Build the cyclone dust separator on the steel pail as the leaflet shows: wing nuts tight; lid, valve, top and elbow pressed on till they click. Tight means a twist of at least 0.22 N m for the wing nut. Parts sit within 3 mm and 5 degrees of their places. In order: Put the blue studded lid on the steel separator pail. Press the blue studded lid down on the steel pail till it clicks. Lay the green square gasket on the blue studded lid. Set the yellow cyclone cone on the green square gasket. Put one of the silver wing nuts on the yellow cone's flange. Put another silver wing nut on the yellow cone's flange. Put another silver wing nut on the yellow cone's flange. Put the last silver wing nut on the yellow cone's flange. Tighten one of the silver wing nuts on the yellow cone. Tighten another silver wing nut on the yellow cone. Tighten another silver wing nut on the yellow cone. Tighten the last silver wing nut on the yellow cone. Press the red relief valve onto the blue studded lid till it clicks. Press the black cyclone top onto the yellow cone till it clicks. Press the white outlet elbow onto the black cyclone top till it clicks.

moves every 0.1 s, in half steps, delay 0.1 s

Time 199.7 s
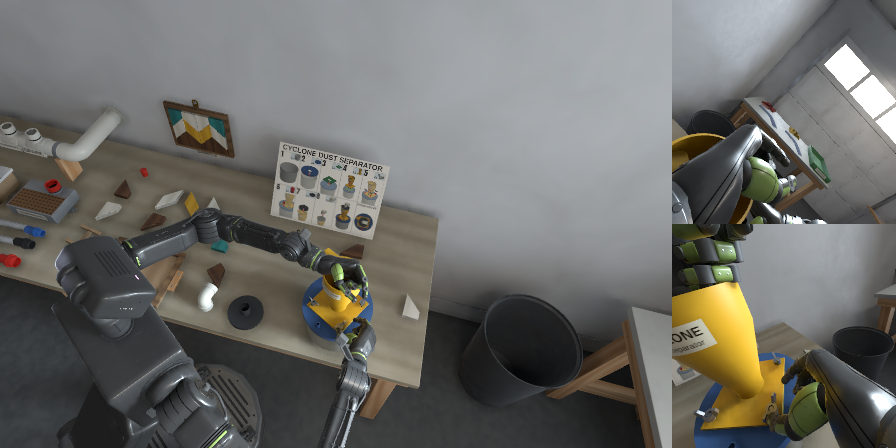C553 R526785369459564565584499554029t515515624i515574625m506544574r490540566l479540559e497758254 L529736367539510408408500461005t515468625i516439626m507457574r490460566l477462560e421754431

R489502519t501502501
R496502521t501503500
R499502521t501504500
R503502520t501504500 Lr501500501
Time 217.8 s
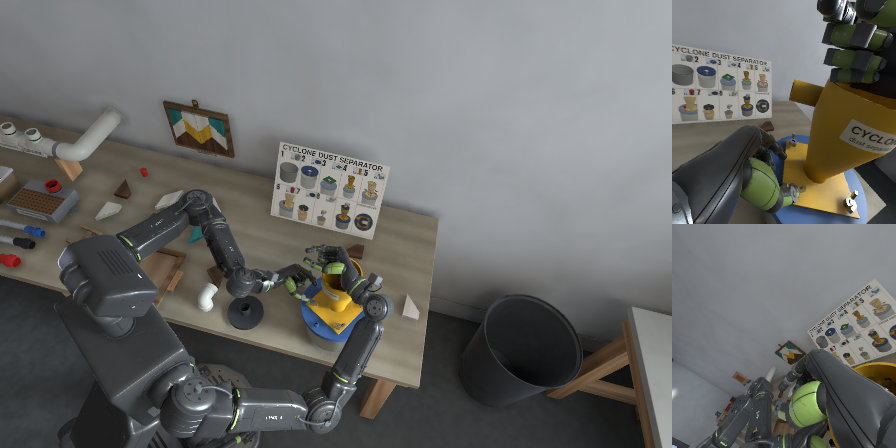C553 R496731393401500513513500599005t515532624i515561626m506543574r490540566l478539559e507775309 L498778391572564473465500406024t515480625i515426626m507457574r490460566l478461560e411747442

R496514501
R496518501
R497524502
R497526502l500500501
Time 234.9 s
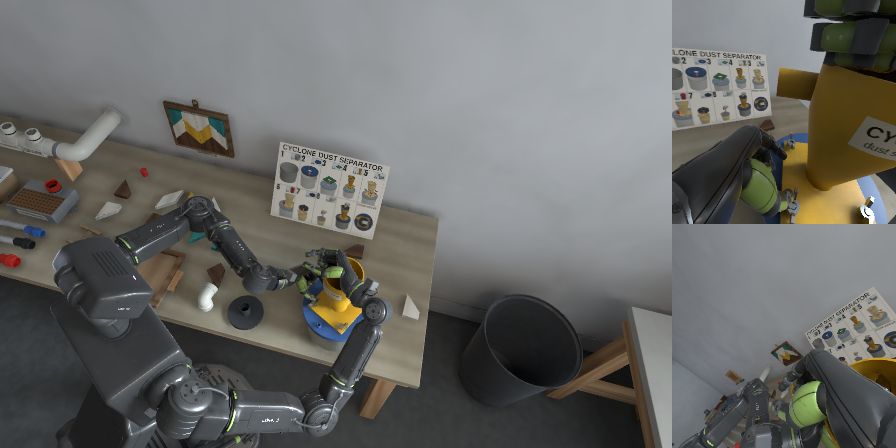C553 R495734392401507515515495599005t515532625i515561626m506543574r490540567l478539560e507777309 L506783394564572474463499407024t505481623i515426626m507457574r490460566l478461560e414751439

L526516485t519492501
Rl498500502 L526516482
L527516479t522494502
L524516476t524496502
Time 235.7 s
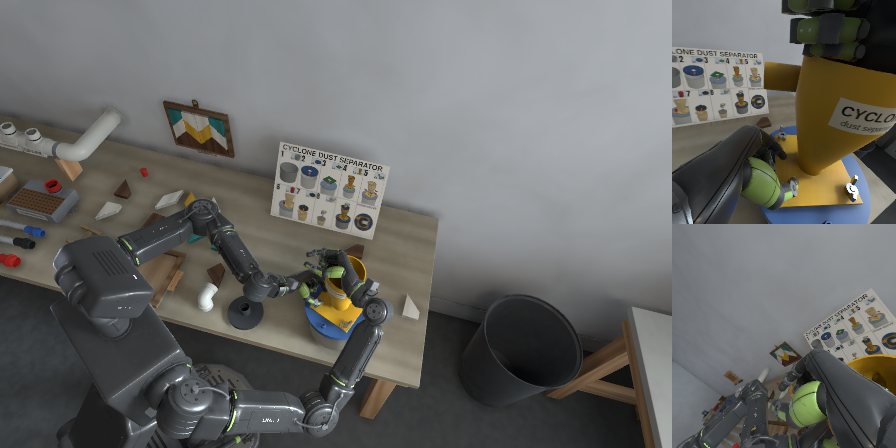C553 R496734392401507515515495599005t515532625i515561626m506543574r490540567l478538560e507776308 L507784389564572474463500407017t525474624i515426626m507457574r490460566l478461560e417751436

L486500496t493506501
Rl497500502 L480498503t487505501
R490536510l498500502 L477498506t487503501
Rl498500502 L475500507t492501500
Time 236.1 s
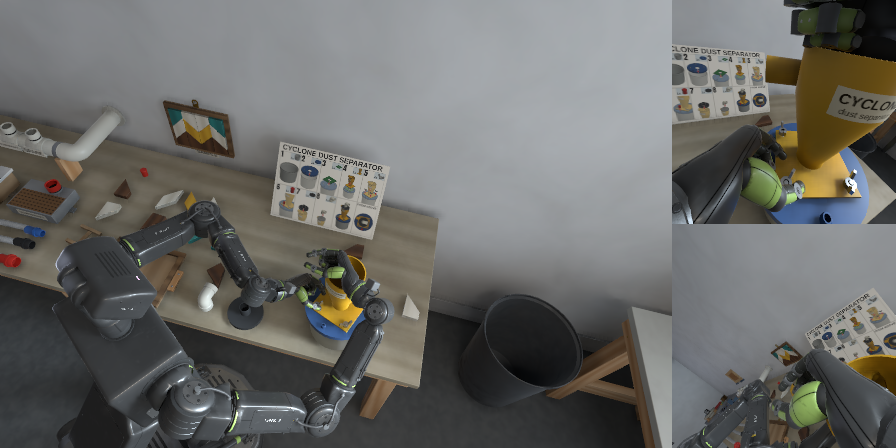C553 R496734392401507515514495599005t515532625i515561626m506543574r490540567l478538560e507776309 L505785388565572475465500406024t522480625i515426626m507457574r490460566l478461560e418752436

L476500511t495501500
L481500515
Rl498501501 L488498517
L492498519
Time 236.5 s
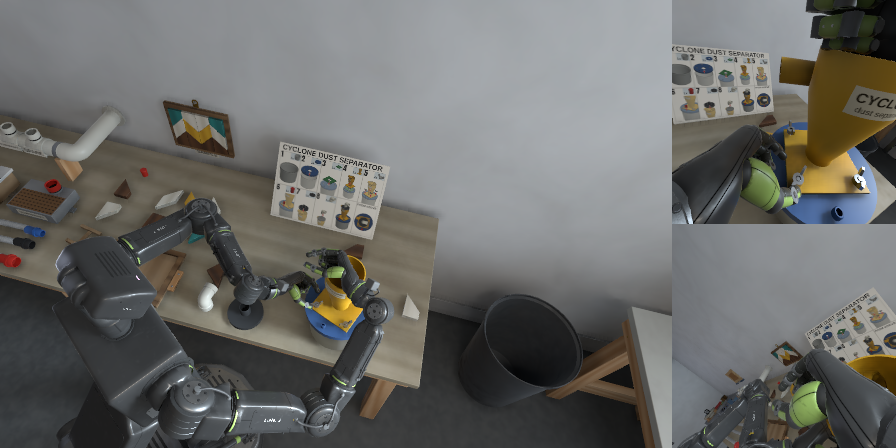C553 R496734392401507515514495599005t515532625i515561626m506543574r490540567l478538561e507776309 L500785389565572475465500406026t516482625i515426626m507457574r490460566l478461560e414753439

L496498521t499497499
L500500520
L503500520t499495499
L506500518e495490507
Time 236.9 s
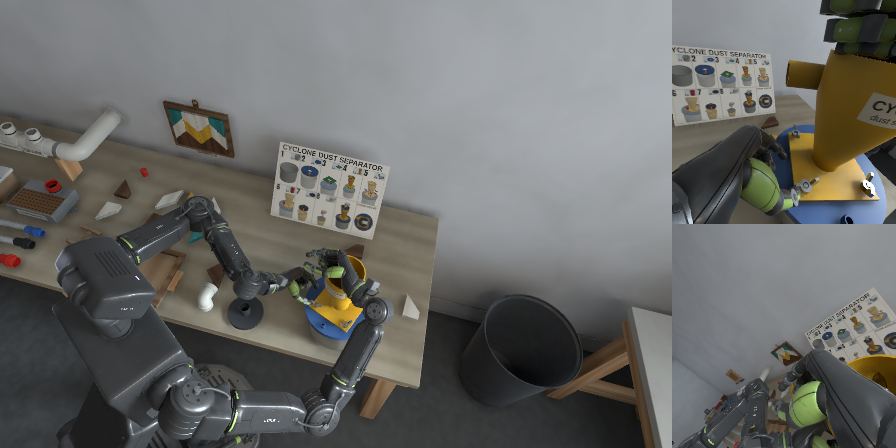C553 R496734392401507514514495599005t515532625i515561626m506543574r490540567l478539560e507776309 L500785393565572475465500406027t515483624i515426626m507457574r490460566l478461560e412753441

L507500515t500495500e500492500
Lt500495500
Lt501495500
R492536509 L501500504
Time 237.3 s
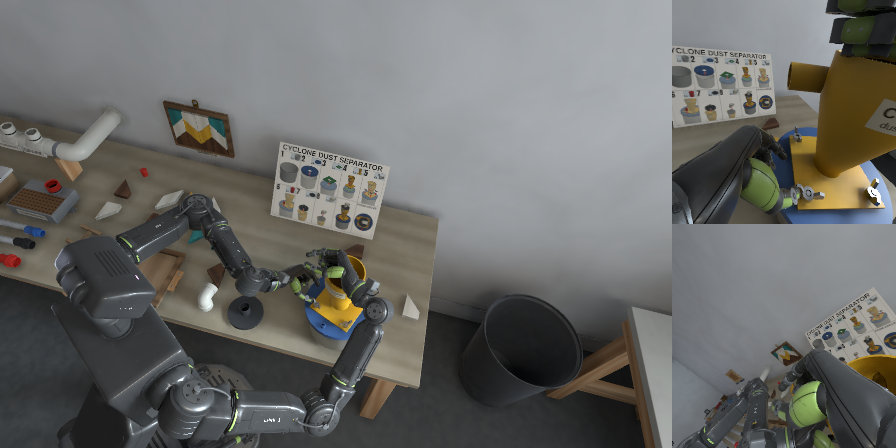C553 R496734392401507514514495599005t515532625i515561626m506543574r490540567l478539560e507776309 L501785395565572475465500406025t514481624i515426626m507457574r490460566l478461560e411751442

Lt501495499
hold
hold
hold
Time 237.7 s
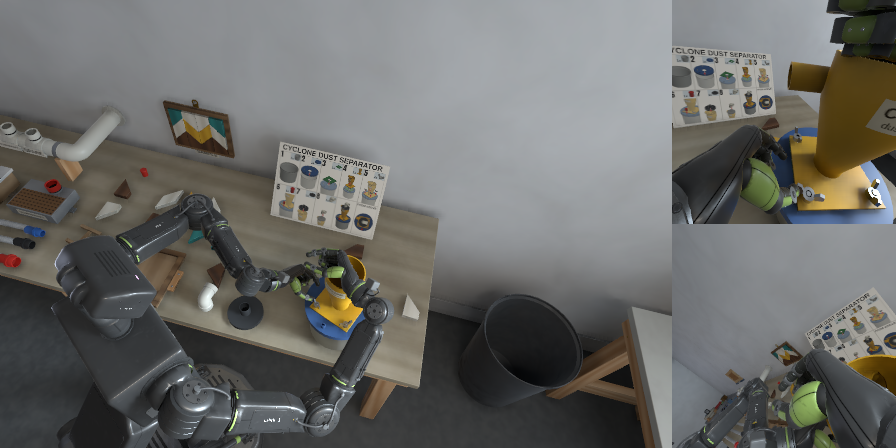C553 R496734392401507514514495599005t515532625i515561626m506543574r490540567l478539560e507776309 L501785395565572475465500406023t514479624i515426626m507457574r490460566l478461560e411752442

Lt501498500
R493536508 Lt502499500
R495536507l499500501
Rl498500501 Lt502500500
R495536507l498500501
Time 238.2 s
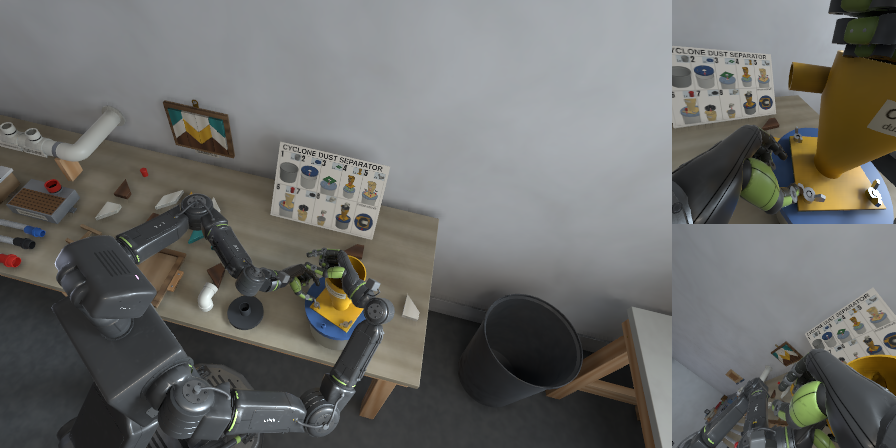C553 R497734392401507514514495599005t515532625i515561626m506543574r490540567l479538560e507776308 L501785395565572475465500406023t515479624i515426626m507457574r490460566l478461560e411752442

Rl497500501
R493534508l498501501
Rl498500501 Lt501500501
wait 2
Lt501501500
hold
R495534507l498501502
R498534507l497501502
R498536507l498501502
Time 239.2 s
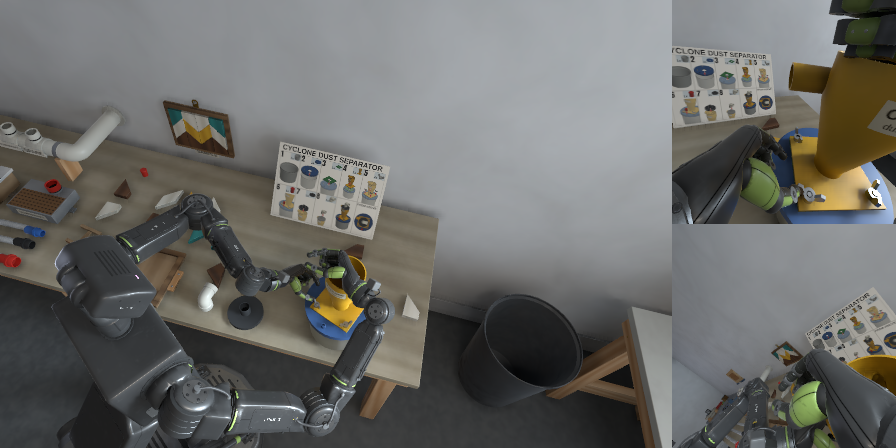C553 R497734392401506514514495599005t515532625i515561626m506543574r490540567l478538560e507776309 L501785395565572475465500406024t515480625i515426626m507457574r490460566l478461560e411751442

R498534507l497500502
Rl498500502
hold
R498534507
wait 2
Rl498501501 L506500501
L516500500
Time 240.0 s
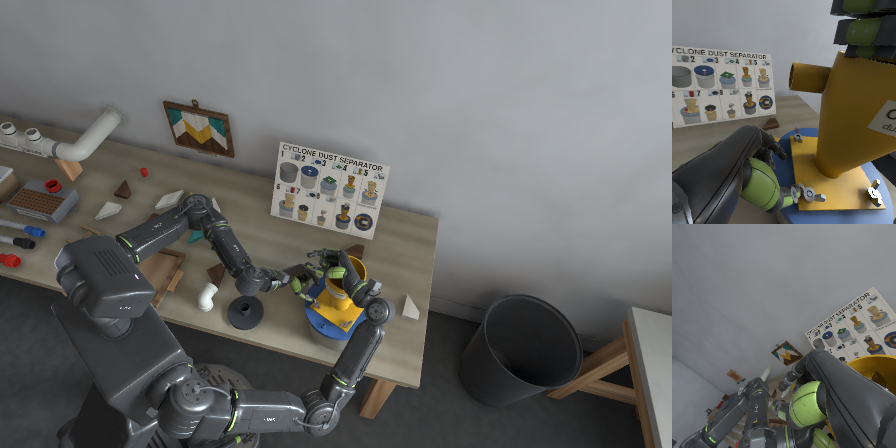C553 R497734392401506514514495599005t515532625i515561626m506543574r490540567l478538560e507776309 L501785395565572475465500406024t515481625i515426626m507457574r490460566l478461560e411752441

L520500502t501500499
L521500507
L518500506
L517502505
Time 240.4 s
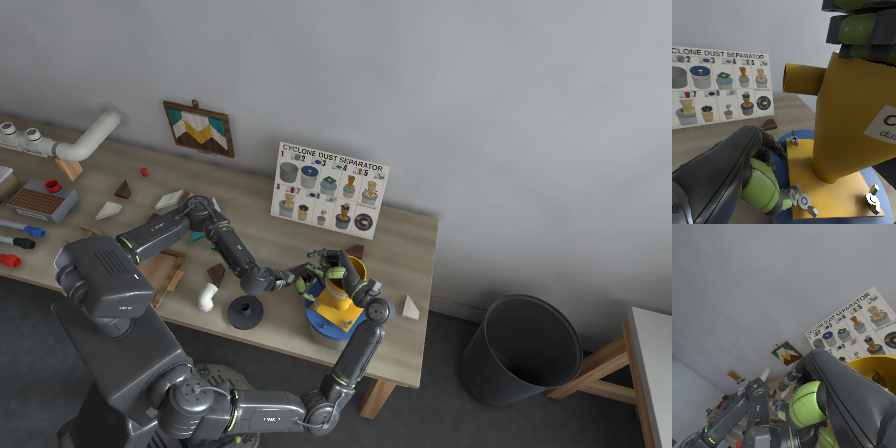C553 R497734392401506514513495599005t515532625i515561626m506543574r490540567l478539560e507776309 L504784396565572475465500407026t513482624i515426626m507457574r490460566l478461560e413752440

Rl498500501 L518502504
Rl499500501 L520504500t504497501
Rl498500501 L521502494t505497501
Rl498500501 L520502487
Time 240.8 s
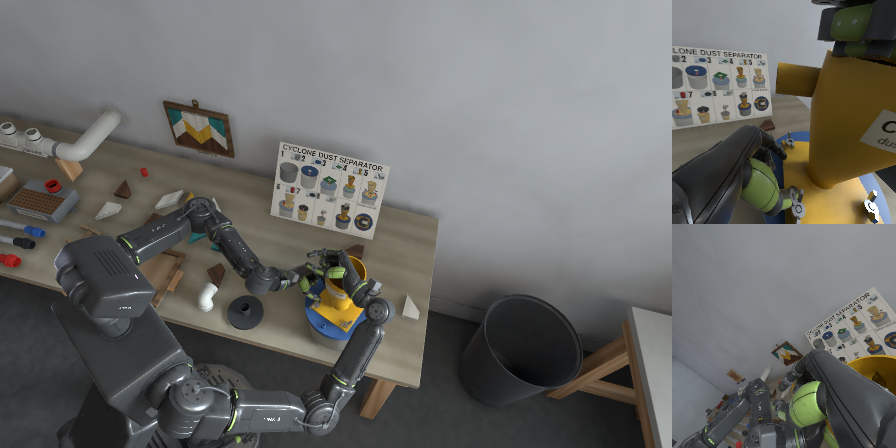C553 R497734392401506514514495599005t515532625i515561626m506543574r490540567l479539560e507776309 L508785396565572475465500406024t514480624i515426626m507457574r490460566l478461560e414752439

L517502486
Rl498500502 L513502484e518496484
Rl497500502 L510500487t502503501
Rl498501502 L507500487
